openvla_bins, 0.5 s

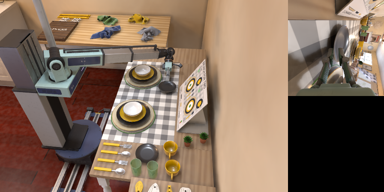R 180 -120 1809, -8 96 -28, -10 -29 -95, 14. Camera 1181, -4 -73 -68

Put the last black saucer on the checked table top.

112 102 81 130 134 132 53
